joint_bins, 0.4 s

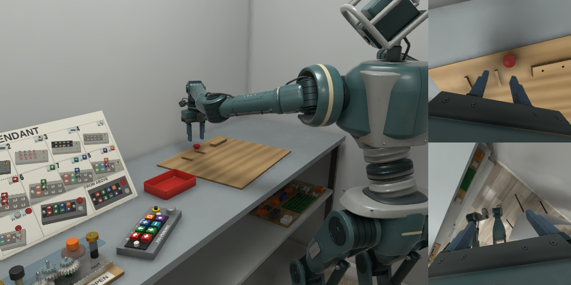R joints 74 52 -55 125 95 -114 71, 358 -212 205, 0 0 -100, 0 -100 0, 110. L joints 66 55 -56 57 -109 94 17, 526 508 71, -1 0 -100, 34 -94 0, 46. Torso joints 380. Base. Camera -919 695 549, 93 -17 -33, -18 -98 0

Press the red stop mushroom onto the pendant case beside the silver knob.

128 128 128 128 128 128 128 255 136 103 124 89 120 118 119 108 128 128 128 128
